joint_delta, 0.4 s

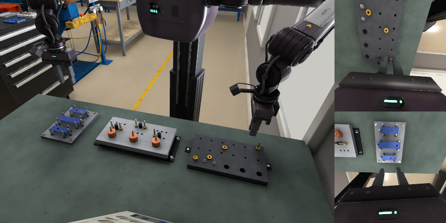R joints 119 62 -129 120 -72 5 124, 403 -282 184, 0 0 -100, 34 -94 0, 34. L joints 93 106 -114 129 -74 -14 35, 259 402 113, 0 0 -100, -97 -23 0, 16. Torso joints 836. Base. Camera 824 395 571, -69 -38 -61, -49 87 0

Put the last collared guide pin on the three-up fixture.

R500499500499500500500500 L475542493460538498413500 B500500500
